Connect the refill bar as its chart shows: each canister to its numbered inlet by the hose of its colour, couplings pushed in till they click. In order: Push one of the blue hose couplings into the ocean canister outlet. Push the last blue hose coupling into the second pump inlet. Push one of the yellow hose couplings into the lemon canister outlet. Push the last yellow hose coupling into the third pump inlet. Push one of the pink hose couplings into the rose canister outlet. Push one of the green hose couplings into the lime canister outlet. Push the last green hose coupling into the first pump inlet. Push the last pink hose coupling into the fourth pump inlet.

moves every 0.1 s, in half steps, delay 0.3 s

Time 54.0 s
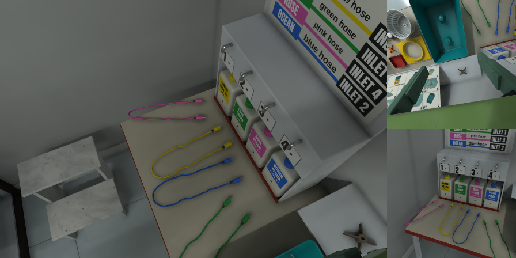C561 R556630241500600500459500591104e465537176

hold
B501500503
B502500512
B504500524
B506500536
B508500546
B510499555
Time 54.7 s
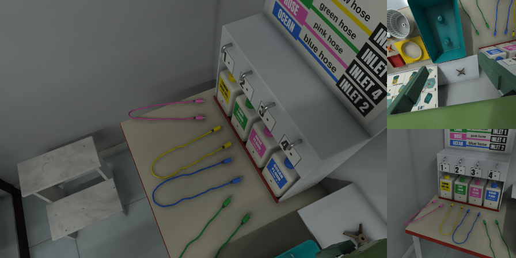C561 R552630247500600500456500590104e464537179

B511498563
B513498570
B513498574
B514497577
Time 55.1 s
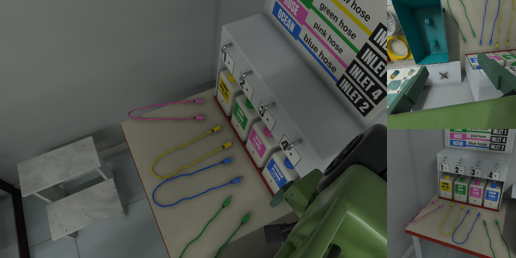C561 R535630273500600500442500582104e458537192

B513496578
B513495577
B512494573
B511494568
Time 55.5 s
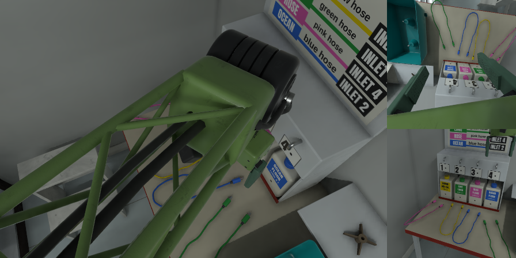C561 R503630305500600500425500566104e447537208

B510495561
B508495553
B506495544
B504496534
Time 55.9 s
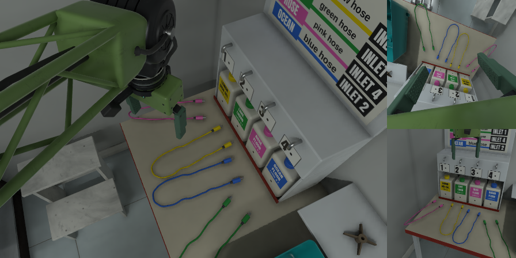C561 R469630324500600500413500549104e435537218

B503497522
B502499510
hold
hold
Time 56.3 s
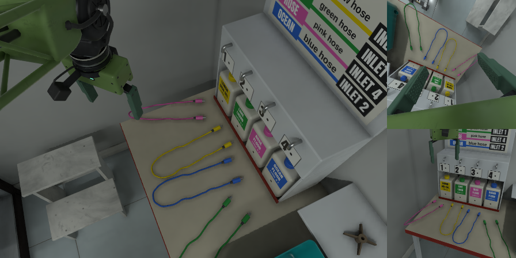C561 R451630331500600500408500540104e428537222

hold
hold
E499500
E486497
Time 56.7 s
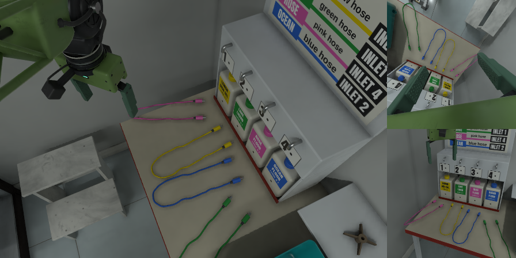C561 R451630331500600500408500539104e428537222

E459492
E425486
E395481
E380478
E383478
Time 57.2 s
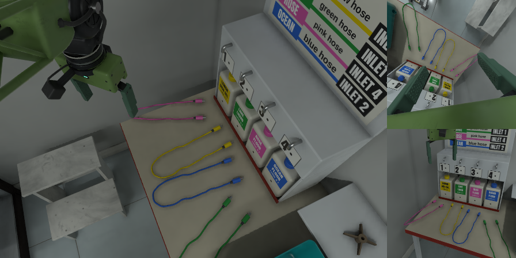C561 R450630331500600500408500539104e428537222

E404482
E439489
hold
hold
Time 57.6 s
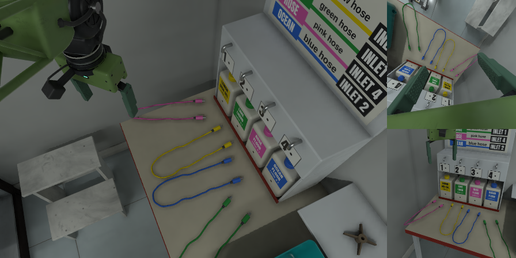C561 R450630331500600500408500539104e428537222

hold
hold
hold
hold
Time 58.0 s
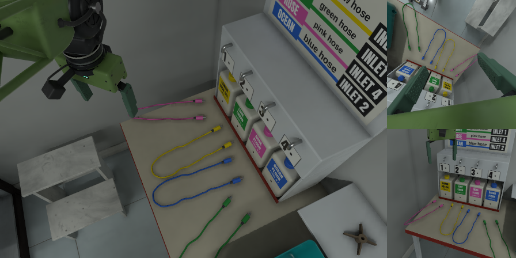C561 R450630331500600500408500539104e428537222

R495518504500510500500
R488538507500520500500
R480556511500528500500
R478564511500534500500
R476570512500538500500
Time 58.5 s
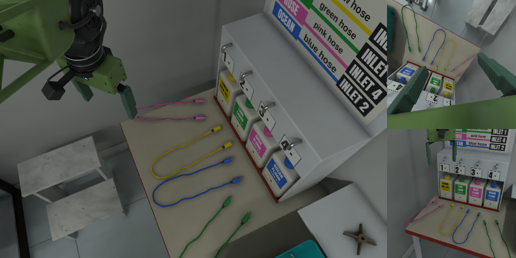C561 R449634332500600500411500546104e428537224

R476572515500538500500
R476572515500536500500
R477570513500536500500
R476568512500538500500
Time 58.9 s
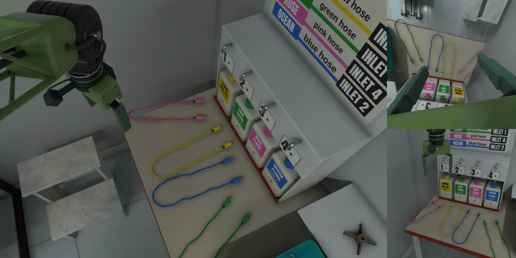C561 R444649335500600500427500568104e427541230

R476566512502536499500
R479558509502530499500
R485546507500524500500
R492526506500514500500
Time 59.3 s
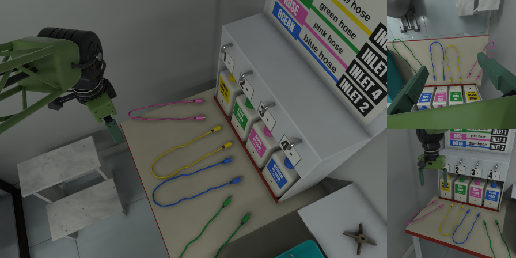C561 R439664338500600500449500586104e425545238

R497508503
hold
hold
R519516498508500506460
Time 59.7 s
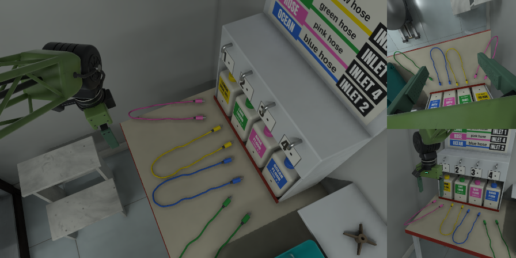C561 R437670339501600500459501591104e424547241

R542532494516500510460
R565546491520502512460
R573556492522504511460
R580558491523504507460
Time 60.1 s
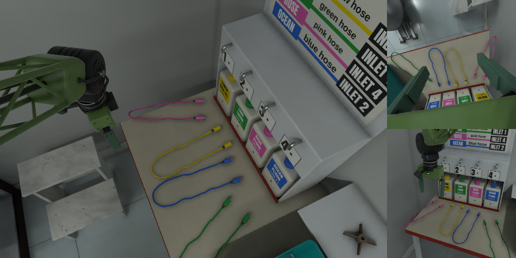C561 R441674338497600505459494591091e428547240

R585558490527506501469
R588558490527508496500
R590558491525508490500
R590560491523508484500
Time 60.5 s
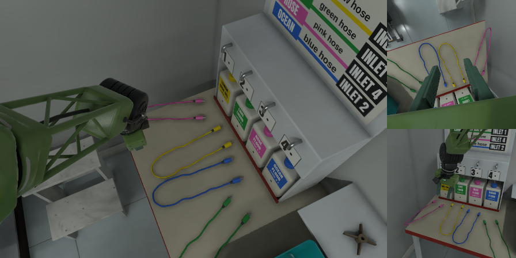C561 R458686337492597523463476590034e439548239

R592560489521510478500
R595560487517510470500
R592558487513510469500
R576546489507508471500
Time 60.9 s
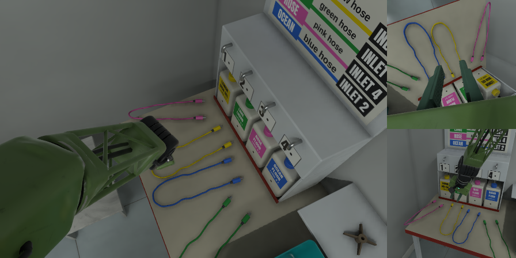C561 R478699335504592540465464587032e449551242

R562538488503508475500
R554534487499508477500
R558538489495506475500
R574548486493508469500
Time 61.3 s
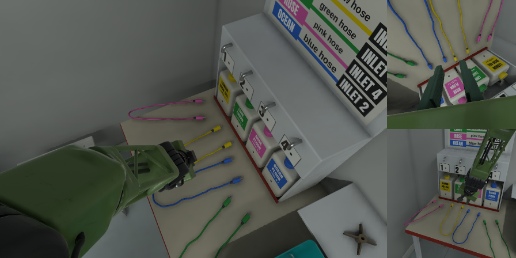C561 R495710332525586544464466587032e455557247

R587560486489512465500
R586570489487512465500
R576576495483510467500
R565578501483508470500
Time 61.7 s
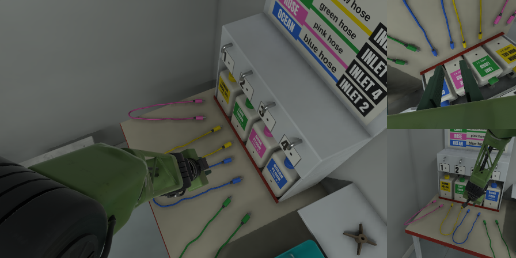C561 R511720329546581538463478590032e461566256

R553576508485506476500
R539562510490506488500
R523542509
R511518507
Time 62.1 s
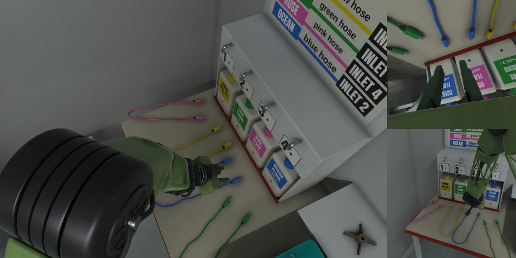C561 R526736328564573525466497594032e467583271

hold
hold
R508522501498500501500
R518544503498500504500
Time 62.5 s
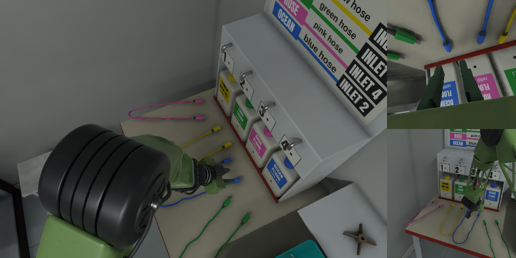C561 R529742329565572523468499595032e470589275

R522554505499502506500
R519548505
R517542505
R514534504
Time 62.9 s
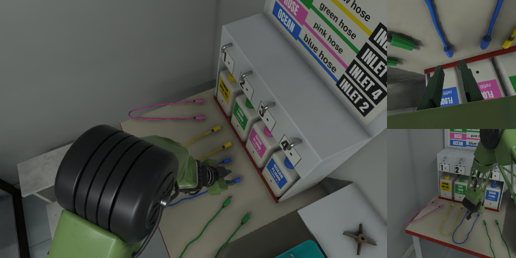C561 R532749330564574522468499595032e474595277

R508520504
R504512502
hold
hold
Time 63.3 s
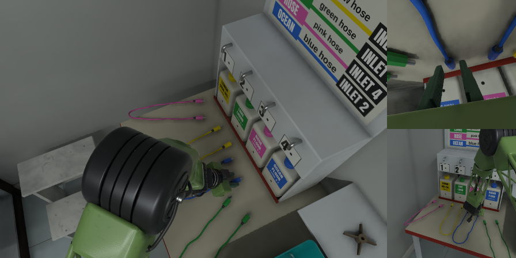C561 R535757331564574522469499595032e477601280

hold
R499500498498500501468
hold
hold
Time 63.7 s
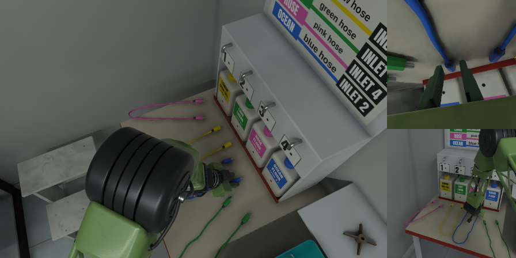C561 R535757331564574522469499595032e477602281

hold
hold
hold
hold
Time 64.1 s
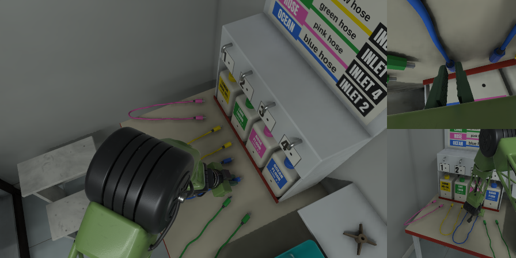C561 R535757331563575521469500595016e477602281

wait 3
R502476496502498499500
R508456491502496499500
R539456478500492497500
R570476471502488496500
R572488472502488496500
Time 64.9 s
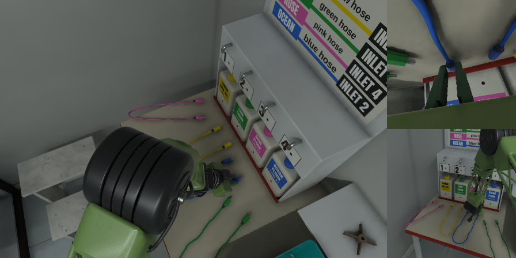C561 R536752330563574523467499594016e477598278

R555488479502492496500
R528494490500496497500
R510498497
hold
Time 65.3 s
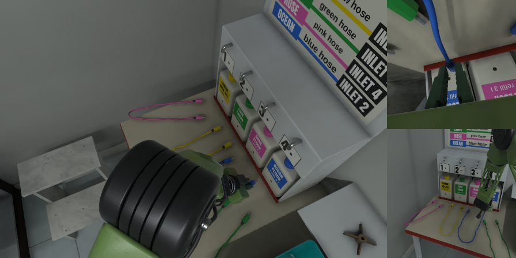C561 R550749324563572528460499592016e487595270

R500500500
hold
hold
R510494497500500503500
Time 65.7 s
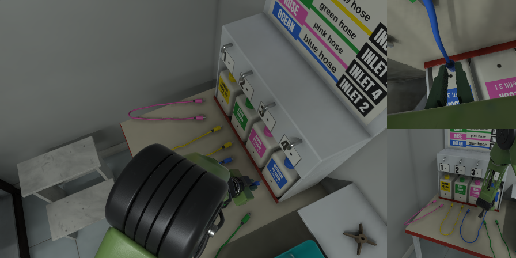C561 R551748324564572528460500591016e488595270

R519488492498500504500
R521488491498500504500
R515492496
R512496498500500503500
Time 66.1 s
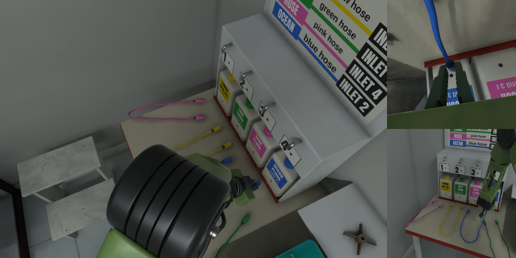C561 R553747323563573528460500591016e490594268

R510496500
hold
R504500502
hold
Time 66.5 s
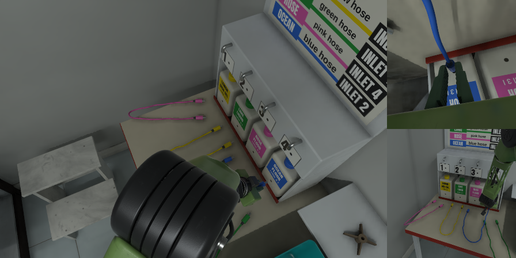C561 R556746322561574528460499591016e491593266

hold
hold
hold
R501498502
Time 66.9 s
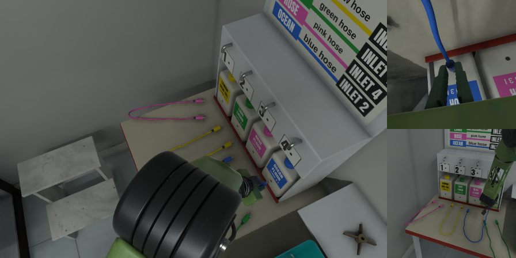C561 R556746322561574528460499591016e492593266

R507498505
R511500504
R512502505
R512500505
R512498505
R512498505
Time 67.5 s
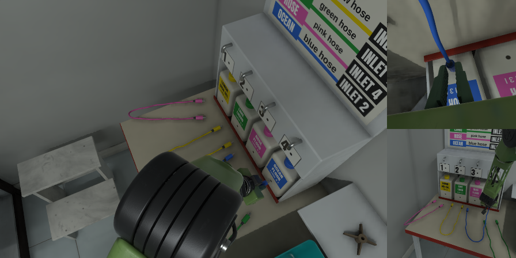C561 R558746323561574528460499591016e492593266

R512498508
R512498508
hold
hold
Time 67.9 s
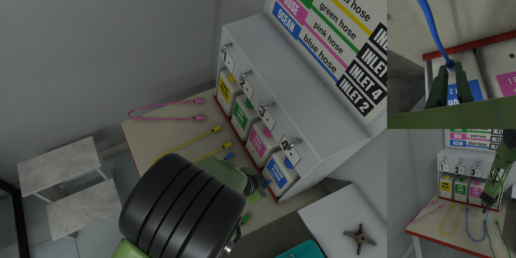C561 R560746324561575527460499592016e493594266

R507500505
hold
hold
R508500506
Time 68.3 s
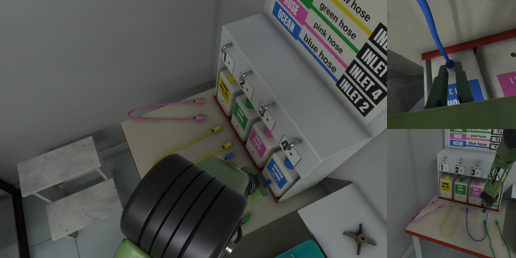C561 R561746324561575527460500592016e494594266

R511500507
hold
hold
hold
R508500506
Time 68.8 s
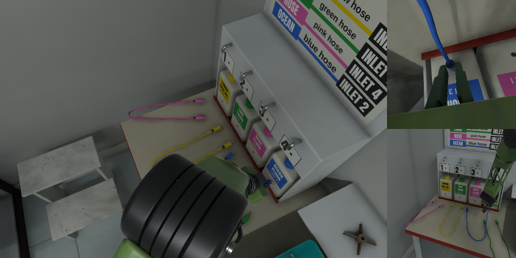C561 R561746324561575527460499592016e494594266

R509500508
hold
R508498506
hold
hold
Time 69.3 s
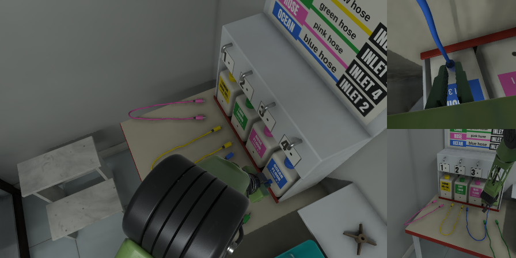C561 R562746325561575527460500592016e494595266

R504498505
R500500503502498499514
R500500503502498499513
R500500500
hold
R499496498
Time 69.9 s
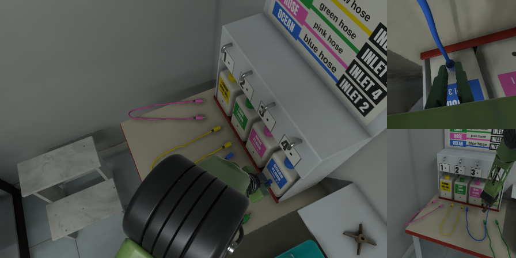C561 R562746325561575527460499591026e494595266

R485484494
R468470493500500500503
R454466504500496500500
R448472525500492497500
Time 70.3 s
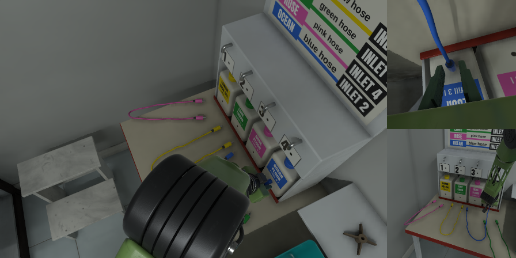C561 R561745325561574528459499591029e493593265

R438480548500488497500
R429488565502484499500
R425496572502484499500
R422502569500484497500
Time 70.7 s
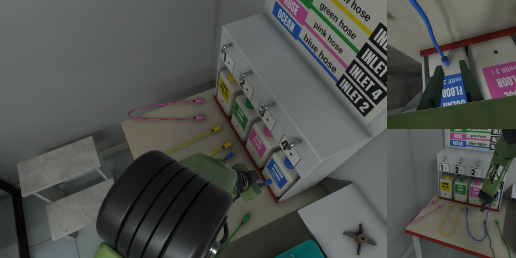C561 R551739327561573531456499590032e484588266

R428508569500484497500
R438516566502486499500
R462526554
R482530538
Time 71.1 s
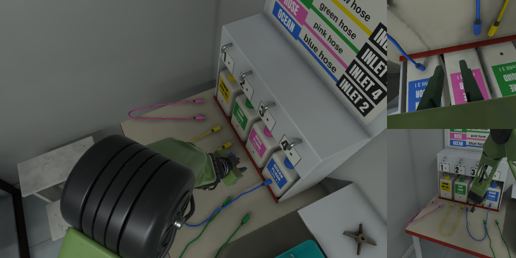C561 R535738343558572538445500584032e474589273

R495520519
hold
hold
hold
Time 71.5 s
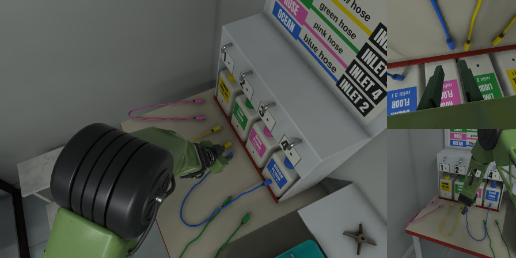C561 R527743353556572541441500581032e470595279

R508522506500496500500
R516542513
R521554516500496500500
R519548513502496499500
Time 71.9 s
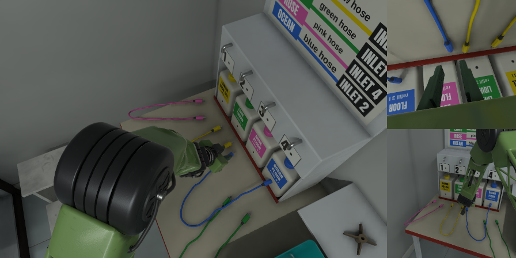C561 R527744353556572541441499581032e471596280

R514540511502496499500
R509534511
R505520506
R501512502
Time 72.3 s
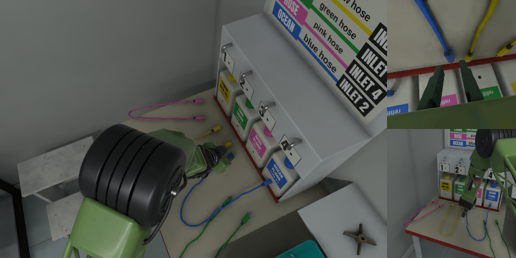C561 R532755356555572543439500579032e476606284

hold
hold
hold
R500500500500500500468
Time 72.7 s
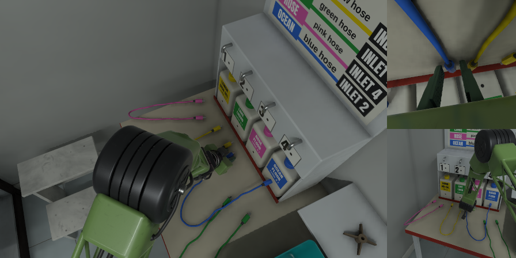C561 R532759358555571544438499578032e477609285

hold
hold
hold
hold
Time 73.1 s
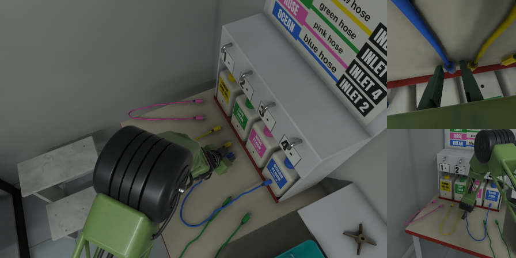C561 R532759358555571544438499578024e477609285

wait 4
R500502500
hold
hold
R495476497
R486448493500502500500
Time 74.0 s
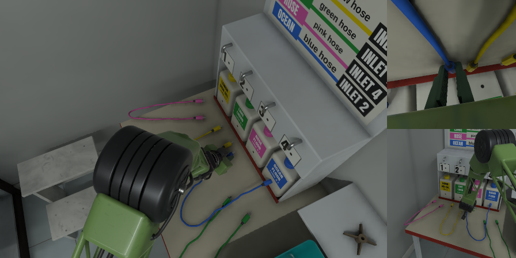C561 R532759358555571544438499579016e477609285

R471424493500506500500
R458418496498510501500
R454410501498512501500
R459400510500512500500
